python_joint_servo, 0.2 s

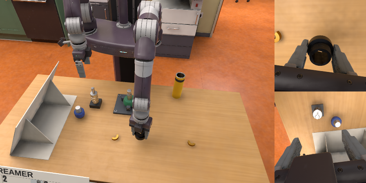R joints -24 1 29 116 0 33 -81, 327 -69 283, 0 0 -100, 97 26 0, 94. L joints 10 51 26 80 0 22 -12, 477 264 74, 1 0 -100, 4 100 0, 53. Torso joints 774. Base. Camera 978 395 893, -67 -20 -71, -29 96 1
right.servo_j([-0.423, 0.020, 0.513, 2.033, 0.001, 0.574, -1.409])
right.gripper.move(0.094)
left.servo_j([0.177, 0.897, 0.459, 1.401, 0.001, 0.376, -0.216])
left.gripper.move(0.053)
torso.move(0.774)
base.move(0.000, 0.000, 0.000)

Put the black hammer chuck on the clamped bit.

right.servo_j([-0.423, 0.019, 0.513, 2.034, 0.001, 0.572, -1.409])
left.servo_j([0.162, 0.792, 0.492, 1.505, 0.003, 0.349, -0.163])
left.gripper.move(0.043)
